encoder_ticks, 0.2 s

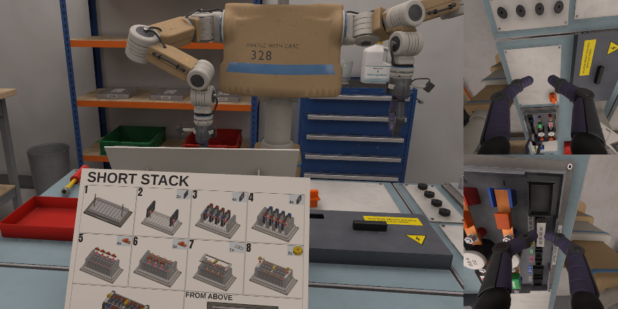R joints 84 32 -116 119 -67 -17 -7, 269 -231 56, -4 -1 -100, -100 -3 4, 7, tips 0 -12 145, 0 12 146. L joints 119 49 -119 117 -75 13 -25, 347 332 226, 0 0 -100, 100 0 0, 24, tips 0 20 146, 0 -20 146. Torso joints 628. Base. Camera 1551 25 537, -94 -12 -32, -13 99 1
3000,2408,729,3404,1286,1857,1971,7,0,-12,145,0,12,146,3400,2600,689,3379,1194,2197,1765,24,0,20,146,0,-20,146,628,0,0,2048

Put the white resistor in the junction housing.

2995,2408,727,3397,1290,1854,1964,0,0,15,128,0,-30,117,3400,2600,689,3379,1194,2198,1765,24,0,20,146,0,-21,146,628,0,0,2048
